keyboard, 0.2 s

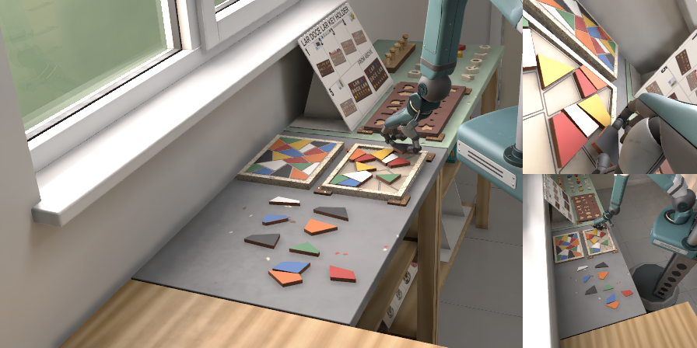R 299 841 1791, 14 98 11, -67 0 75, 24, tips 16 20 106, 16 74 107, 6 44 67. Base. Camera 866, -4 44 90, 100 8 0

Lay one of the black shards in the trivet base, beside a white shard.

> f4 w1 x4
